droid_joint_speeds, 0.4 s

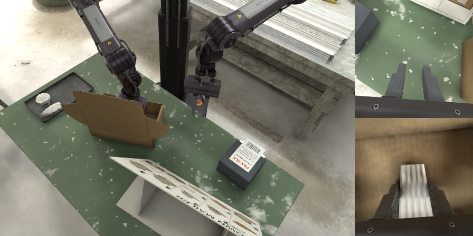R joints 66 5 -96 52 -60 -21 133, 570 -23 841, 19 0 -98, -1 -100 0, 43. L joints 76 53 -95 100 -55 -29 129, 564 228 971, 44 0 -90, -1 -100 0, 24. Torso joints 849. Base. Camera 1128 254 1690, -59 -10 -80, -21 98 3

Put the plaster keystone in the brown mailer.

[0.02, -0.03, -0.08, -0.03, 0.03, 0.07, 0.03, 0.49, 0.00, 0.00, 0.00, 0.00, 0.00, 0.00, 0.00, 0.78, 0.000, 0.000, 0.000, 0.000]
